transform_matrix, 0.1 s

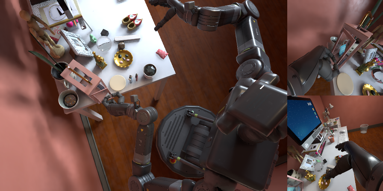R 492 -317 282, 69 42 -59, 55 -83 4, 96, tips 15 -12 123, 21 106 124, 4 106 125, -13 107 122, -28 104 102. L 555 26 81, 66 -53 -53, -62 -78 0, 0, tips 18 -34 106, 19 -53 108, 6 -44 68, -10 -41 61, -21 -40 55. Camera 331 148 1005, 9 -20 -98, -91 -42 0
right matrix: 0.474 0.549 0.688 0.492 0.353 -0.835 0.423 -0.317 0.807 0.042 -0.589 0.282; gripper: 0.096; thumb: 0.015 -0.012 0.123; index: 0.021 0.106 0.124; middle: 0.004 0.106 0.125; ring: -0.013 0.107 0.122; little: -0.028 0.104 0.102
left matrix: 0.414 -0.625 0.662 0.555 -0.330 -0.781 -0.531 0.026 0.848 0.002 -0.530 0.081; gripper: 0.000; thumb: 0.018 -0.034 0.106; index: 0.019 -0.053 0.108; middle: 0.006 -0.044 0.068; ring: -0.010 -0.041 0.061; little: -0.021 -0.040 0.055

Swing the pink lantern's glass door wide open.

right matrix: 0.473 0.549 0.689 0.492 0.354 -0.835 0.422 -0.317 0.807 0.044 -0.589 0.282
left matrix: 0.415 -0.624 0.662 0.555 -0.330 -0.781 -0.530 0.026 0.848 0.001 -0.530 0.082; gripper: 0.004; thumb: 0.018 -0.029 0.106; index: 0.019 -0.059 0.108
